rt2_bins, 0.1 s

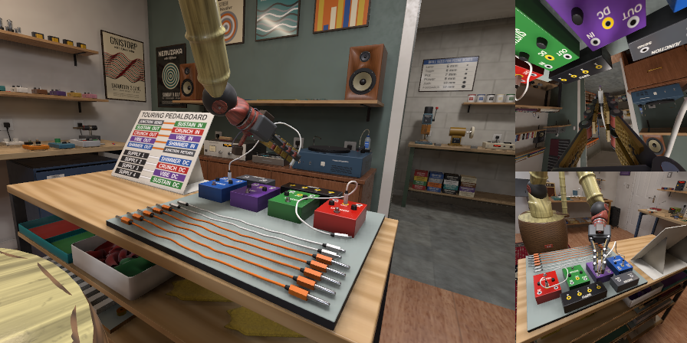R 810 142 150, 78 -33 -53, 42 91 5, 9. Camera 120 -207 253, 81 55 -20, 57 -82 4

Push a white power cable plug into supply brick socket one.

0 131 127 120 127 128 129 255
